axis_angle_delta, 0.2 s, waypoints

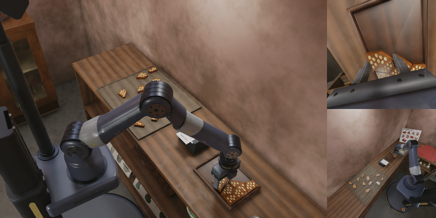R 526 -304 54, 0 0 -100, 99 11 -1, 62. Base. Camera -22 -787 1130, 35 63 -69, 87 -49 0

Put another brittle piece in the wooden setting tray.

position: 0.1 -0.1 -0.1; gripper: 5.7
base: 0.0 0.0 0.0
